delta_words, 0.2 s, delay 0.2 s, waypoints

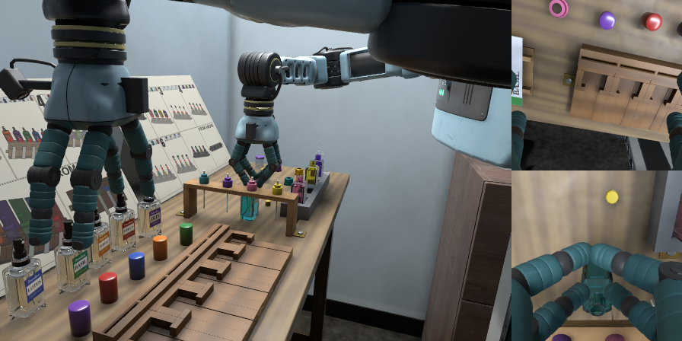R 9 227 755, 0 100 0, 95 0 -32, 0, tips 18 -10 127, 19 3 125, -19 14 129, -19 -13 129. L -146 137 350, 0 100 0, 13 0 99, 112, tips 19 66 131, 19 -66 131, -19 -66 131, -19 66 131. Base. Camera 301, 1 27 96, 100 -4 0

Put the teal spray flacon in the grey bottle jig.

R up 14 tipaway 0t500503499i500495497m500483492r500517491 L right 1 away 1 tipaway 0 B500499501
